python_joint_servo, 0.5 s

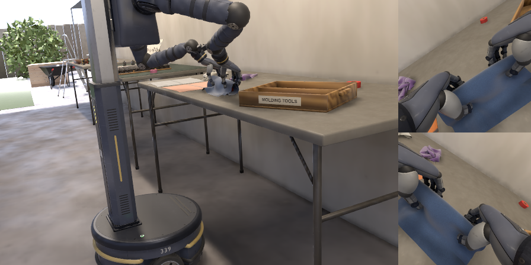R joints 68 42 -108 119 19 -57 98, 448 -77 841, -3 20 -98, 99 15 0, 24, tips 16 30 124, 21 70 126, 4 68 125, -12 71 121, -27 67 109. L joints 20 29 -49 116 17 -71 50, 453 50 841, -4 -21 -98, -98 20 0, 31, tips 16 -26 124, 21 -73 125, 4 -71 125, -13 -70 122, -28 -69 109. Torso joints 738. Base. Camera -418 -1678 1086, 39 89 -25, 91 -42 -8
right.servo_j([1.195, 0.741, -1.877, 2.073, 0.334, -0.993, 1.705])
right.gripper.move(0.024)
right.move_thumb(0.016, 0.030, 0.124)
right.move_index(0.021, 0.070, 0.126)
right.move_middle(0.004, 0.068, 0.125)
right.move_ring(-0.012, 0.071, 0.121)
right.move_little(-0.027, 0.067, 0.109)
left.servo_j([0.355, 0.511, -0.859, 2.027, 0.290, -1.234, 0.869])
left.gripper.move(0.031)
left.move_thumb(0.016, -0.026, 0.124)
left.move_index(0.021, -0.073, 0.125)
left.move_middle(0.004, -0.071, 0.125)
left.move_ring(-0.013, -0.070, 0.122)
left.move_little(-0.028, -0.069, 0.109)
torso.move(0.738)
base.move(0.000, 0.000, 0.000)

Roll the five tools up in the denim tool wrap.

right.servo_j([1.207, 0.747, -1.869, 2.091, 0.350, -1.005, 1.698])
right.gripper.move(0.009)
right.move_thumb(0.016, 0.034, 0.123)
right.move_index(0.021, 0.065, 0.125)
right.move_middle(0.004, 0.066, 0.125)
right.move_little(-0.027, 0.065, 0.109)
left.servo_j([0.364, 0.512, -0.852, 2.047, 0.302, -1.260, 0.869])
left.gripper.move(0.017)
left.move_thumb(0.017, -0.037, 0.121)
left.move_index(0.021, -0.065, 0.124)
left.move_middle(0.004, -0.068, 0.124)
left.move_ring(-0.013, -0.068, 0.121)
